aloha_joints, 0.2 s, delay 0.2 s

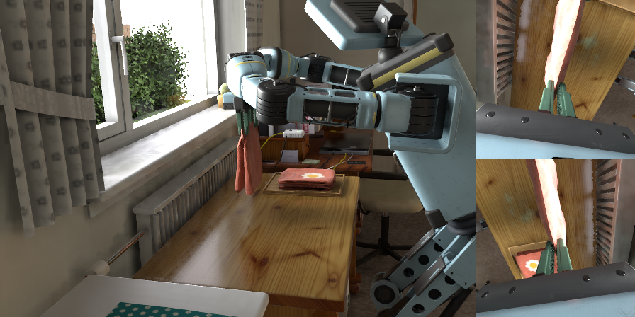R joints 129 22 -87 81 100 -98 -33, 557 -97 292, -1 1 -100, 100 5 0, 7. L joints 122 12 -76 75 91 -104 -25, 554 37 294, -1 -3 -100, -100 -3 1, 7. Torso joints 397. Base. Camera 150 1467 586, 28 -93 -25, -96 -27 -5
[2.128, 0.211, -1.328, 1.305, 1.594, -1.820, -0.434, 0.07, 2.248, 0.379, -1.527, 1.405, 1.743, -1.706, -0.574, 0.06, 0.397, 0.000, 0.000, 0.000]

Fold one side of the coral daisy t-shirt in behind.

[2.128, 0.210, -1.328, 1.305, 1.595, -1.821, -0.434, 0.05, 2.248, 0.379, -1.526, 1.407, 1.744, -1.707, -0.573, 0.04, 0.397, 0.012, 0.059, 0.000]
